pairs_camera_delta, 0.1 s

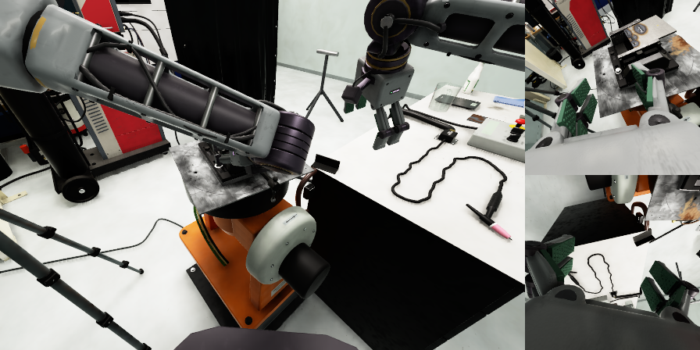R 237 -110 495, 20 54 82, -27 -77 58, 112. L -66 -60 525, -42 -7 90, 89 -21 40, 70. Camera 468, 0 -79 -62

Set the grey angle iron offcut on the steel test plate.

R: position x=+4 y=-13 z=+46 rotation rx=+9.7 ry=+10.9 rz=+12.9 | L: position x=-35 y=-12 z=-12 rotation rx=-8.1 ry=+2.3 rz=-3.8 grip=+35
